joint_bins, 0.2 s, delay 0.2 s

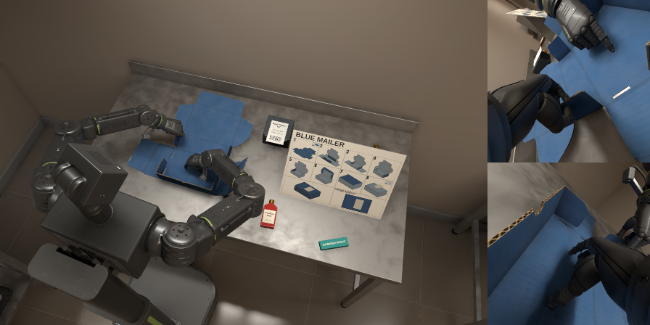R joints 62 26 -96 79 95 -36 -44, 486 -7 12, 1 2 -100, 10 99 2, 58, tips 13 -11 102, 16 84 105, 5 36 62, -8 34 55, -18 33 50. L joints 62 36 -83 74 91 -38 -56, 596 124 63, 27 6 -96, -20 98 0, 0, tips 10 -32 90, 16 -43 92, 5 -39 53, -8 -34 51, -18 -33 46. Torso joints 782. Base. Camera -162 -494 1444, 46 19 -87, 37 -93 0

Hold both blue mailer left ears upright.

128 127 128 127 129 127 127 137 128 127 128 128 127 129 128 128 128 128 128 128 128 128 128 124 134 125 140 118 132 139 0 128 128 128 128 128 128 128 128 128 128 128 127 128 128 128 128 128 128 128
